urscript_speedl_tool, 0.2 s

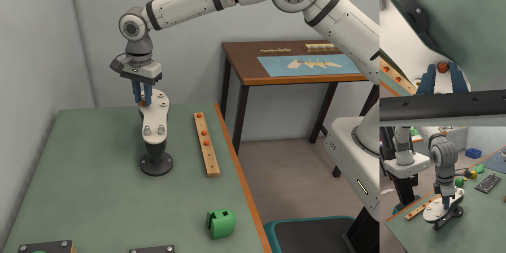R -127 465 727, 1 100 0, -90 0 44, 24. Camera 1404, 1 61 79, 100 -2 0

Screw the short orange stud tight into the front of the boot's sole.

speedl(in_tool([0.000, 0.000, 0.000, 0.00, -0.02, -2.19]), a=5)
rq_move(199)
